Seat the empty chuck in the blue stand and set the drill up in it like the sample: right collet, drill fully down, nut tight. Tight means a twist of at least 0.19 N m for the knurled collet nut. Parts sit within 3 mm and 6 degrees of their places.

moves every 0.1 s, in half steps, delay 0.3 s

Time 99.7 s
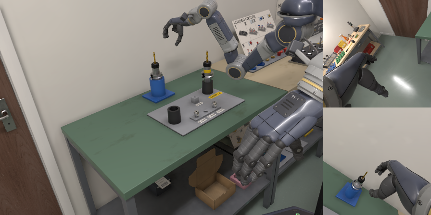C529 R502581568466591523435460565056t515511624i523582626m506582626r490540566l479539560e575613541 L539581343500600500597500523096t515512623i521394624m504394625r487393622l472396602e601595334

done
